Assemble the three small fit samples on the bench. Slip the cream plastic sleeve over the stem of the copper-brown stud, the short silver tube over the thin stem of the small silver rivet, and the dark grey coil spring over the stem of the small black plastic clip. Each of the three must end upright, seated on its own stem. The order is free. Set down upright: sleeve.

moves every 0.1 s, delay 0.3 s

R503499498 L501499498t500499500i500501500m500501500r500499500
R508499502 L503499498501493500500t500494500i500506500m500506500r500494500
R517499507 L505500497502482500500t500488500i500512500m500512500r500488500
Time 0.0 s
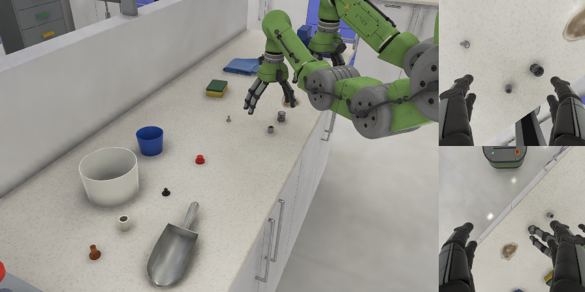C534 R578610513499600499406499467126t518426647i518574647m482574647r482426647e628574460 L540634513499600502594500533126t518574647i518426647m482426647r482574647e566584440

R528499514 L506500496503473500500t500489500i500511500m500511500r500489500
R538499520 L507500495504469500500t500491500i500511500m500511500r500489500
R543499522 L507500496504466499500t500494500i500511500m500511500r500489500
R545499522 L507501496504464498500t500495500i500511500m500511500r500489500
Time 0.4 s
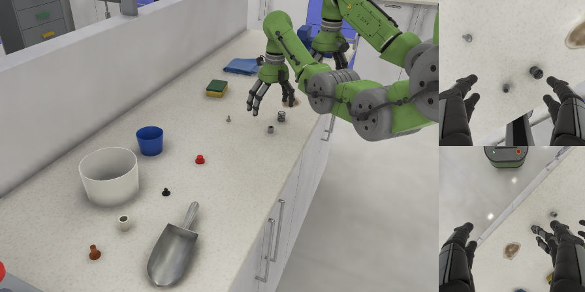C534 R582610516499600499406499467126t518426647i518574647m482574647r482426647e630574460 L541634512499600504587499549113t518565647i518435647m482435647r482565647e566585439

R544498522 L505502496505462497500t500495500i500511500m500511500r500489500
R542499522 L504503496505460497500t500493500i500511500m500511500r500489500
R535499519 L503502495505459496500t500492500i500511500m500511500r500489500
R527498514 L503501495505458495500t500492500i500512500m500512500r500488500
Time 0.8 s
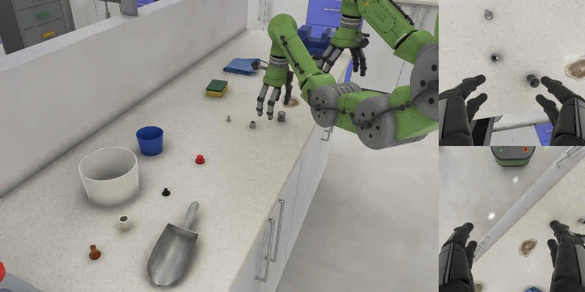C534 R599610526498600499406498467126t518426647i518574647m482574647r482426647e639575465 L543634510497600509551493586091t518556647i518449647m482449647r482551647e568592435

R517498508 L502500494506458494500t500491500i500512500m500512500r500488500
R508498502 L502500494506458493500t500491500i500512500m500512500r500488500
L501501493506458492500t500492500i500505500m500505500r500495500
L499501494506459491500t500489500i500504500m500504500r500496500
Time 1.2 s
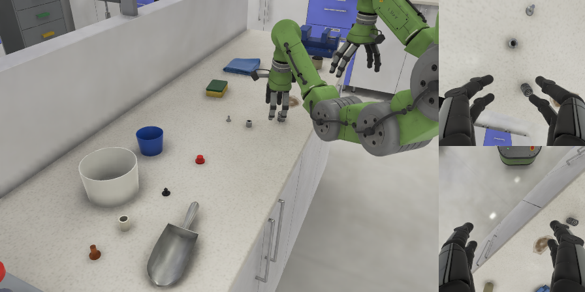C534 R613610534499600499406498467126t518426647i518574647m482574647r482426647e647574469 L544636509496599515491484598068t518546647i518462647m482462647r482538647e569599431

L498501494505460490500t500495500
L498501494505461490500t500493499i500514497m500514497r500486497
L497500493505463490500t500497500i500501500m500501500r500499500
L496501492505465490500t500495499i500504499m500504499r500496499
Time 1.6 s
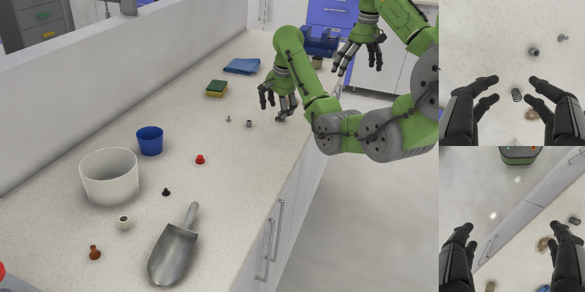C534 R613609535499600499406499467126t518426647i518574647m482574647r482426647e648574470 L545636506497597522434481573048t518534647i518470647m482470647r482530647e570605426

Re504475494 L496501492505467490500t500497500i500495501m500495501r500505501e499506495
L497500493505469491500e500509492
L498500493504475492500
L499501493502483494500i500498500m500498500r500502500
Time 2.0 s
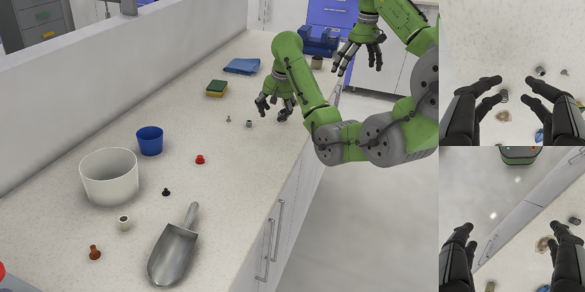C534 R614610535499600499406499467126t518426647i518574647m482574647r482426647e647574470 L544637504498596528404490527037t518529646i518476646m482476646r482524646e570610422

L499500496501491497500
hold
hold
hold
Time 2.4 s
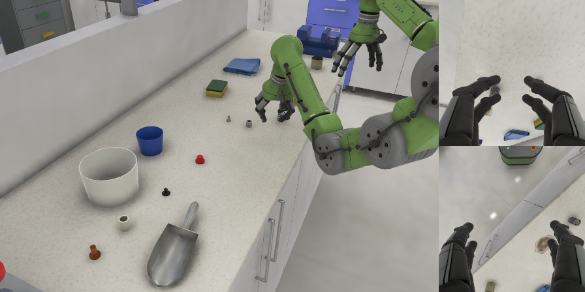C534 R613609534499600499406499467126t518426647i518574647m482574647r482426647e648568468 L543637502498595532400500494039t518528646i518472647m482472647r482528647e570613418

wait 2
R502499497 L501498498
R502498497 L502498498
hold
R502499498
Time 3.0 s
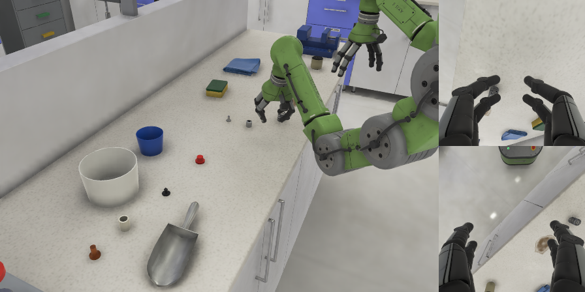C534 R613609534499600499406499467126t518426647i518574647m482574647r482426647e648568468 L543638502498595532400500493040t518528646i518472646m482472646r482528647e570614418

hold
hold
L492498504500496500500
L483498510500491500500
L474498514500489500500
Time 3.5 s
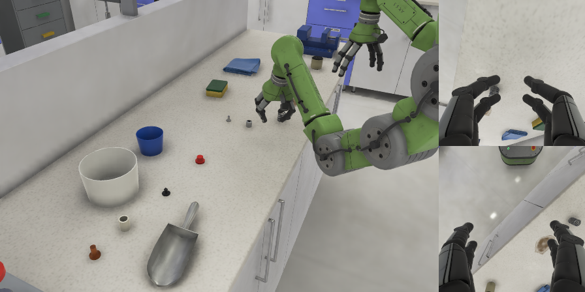C534 R614609534499600499406499467126t518426647i518574647m482574647r482426647e649568467 L543637502498595532400500493040t518528646i518472646m482472646r482528647e570614418

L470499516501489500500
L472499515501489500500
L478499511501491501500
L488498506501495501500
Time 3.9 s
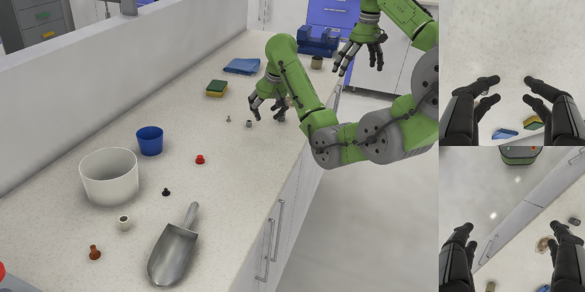C534 R614609534499600499406499467126t518426647i518574647m482574647r482426647e649568467 L536637506495595531401500483040t518528646i518472646m482472646r482528646e567610422

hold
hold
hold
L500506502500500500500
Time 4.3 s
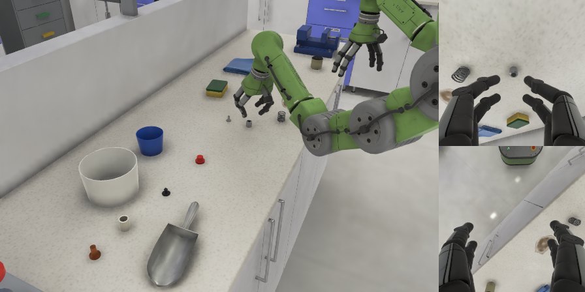C534 R614609534499600499406499467126t518426647i518574647m482574647r482426647e649568467 L527637512491595530404500471040t518528646i518472646m482472646r482528646e563605426

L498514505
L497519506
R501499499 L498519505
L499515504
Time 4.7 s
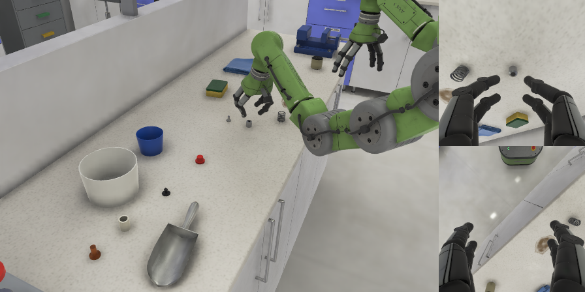C534 R614609534499600499406499467126t518426647i518574647m482574647r482426647e649568467 L527638512491595531404500471040t518528646i518472646m482472646r482528646e563605426

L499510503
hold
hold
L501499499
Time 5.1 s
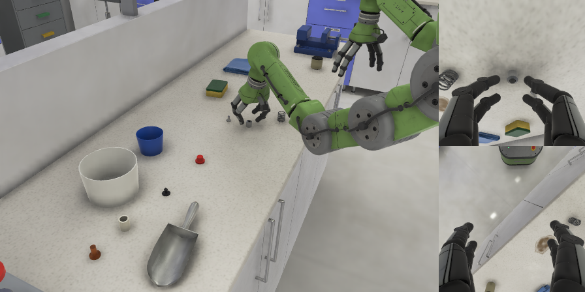C534 R614609534499600499406499467126t518426647i518574647m482574647r482426647e649568467 L525646515491595530404500471040t518528646i518472646m482472646r482528646e563605426

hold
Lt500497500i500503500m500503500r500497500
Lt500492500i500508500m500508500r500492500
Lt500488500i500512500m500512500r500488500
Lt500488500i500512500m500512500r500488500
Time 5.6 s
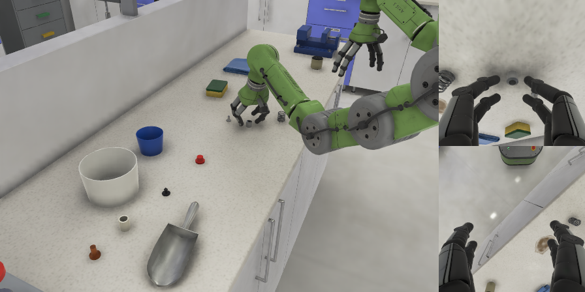C534 R614609534499600499406499467126t518426647i518574647m482574647r482426647e649568467 L525648515491595531404500471040t518528646i518472646m482472646r482528646e563605427

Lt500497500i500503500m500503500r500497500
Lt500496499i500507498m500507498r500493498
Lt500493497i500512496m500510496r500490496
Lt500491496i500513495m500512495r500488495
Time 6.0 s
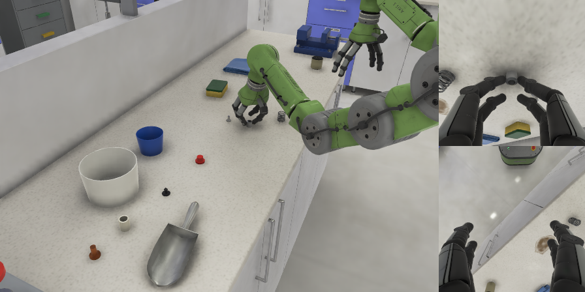C534 R614609534499600499406499467126t518426647i518574647m482574647r482426647e649568467 L525648515491595531404500471016t518515647i518483647m482484647r482516647e563605427

hold
Lt500490496i500513495m500505498r500495498
Lm500504499r500496499
Lt500491497
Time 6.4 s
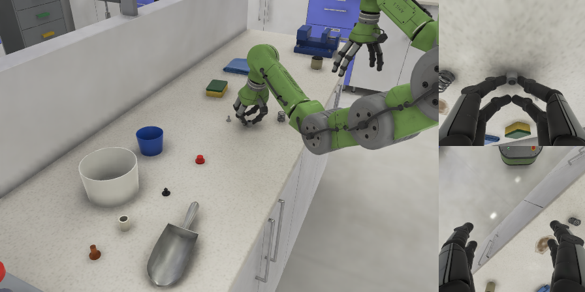C534 R614609534499600499406499467126t518426647i518574647m482574647r482426647e649568467 L525648515491595531404500471014t518515646i518485646m482493643r482507643e563605427

hold
L501497499
L500487499
L498477500500498500500
L487472506500495500500
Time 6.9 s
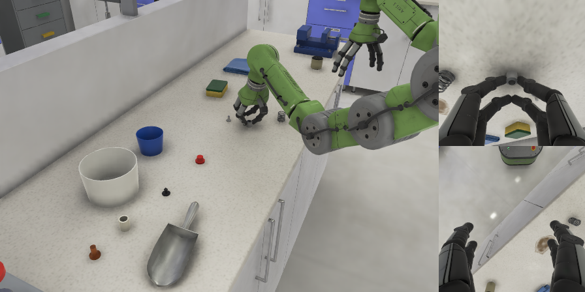C534 R614609534499600499406499467126t518426647i518574647m482574647r482426647e649568467 L525648515491595531404500471014t518514646i518485646m482494643r482506643e563605427

L475475512500492500500
L468485517500491500500
L469496517500491500500
L476502513500492500500
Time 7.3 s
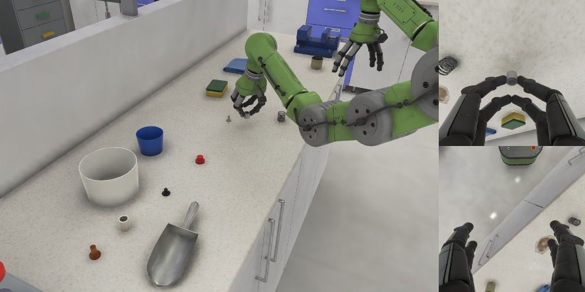C534 R614609534499600499406499467126t518426647i518574647m482574647r482426647e649568467 L521638518489595530406500466014t518514646i518485646m482494643r482506643e561601429

L486505506501494501500
L495503501501497501500
hold
hold
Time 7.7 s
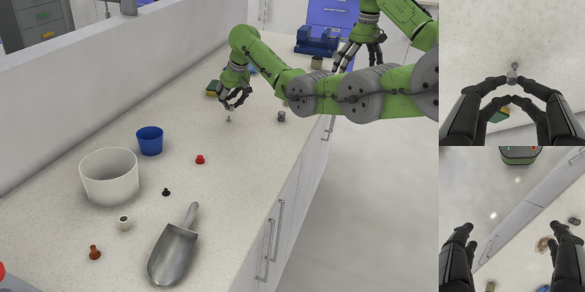C534 R614609534499600499406499467126t518426647i518574647m482574647r482426647e649568467 L509638524486595528411500455014t518514646i518485646m482494643r482506643e554586437

hold
hold
hold
L501503498
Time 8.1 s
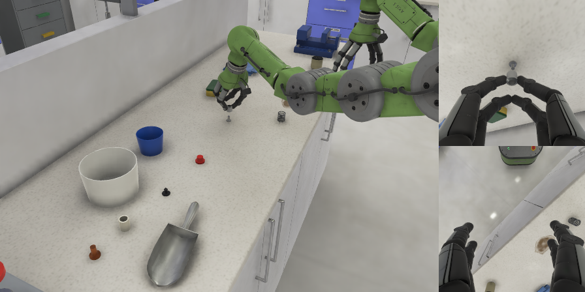C534 R614609534499600499406499467126t518426647i518574647m482574647r482426647e649568467 L508638525485595528412500453014t518514646i518485646m482494643r482506643e554585437

L500507497
L500508497
L500508498
L501509498
L502509498
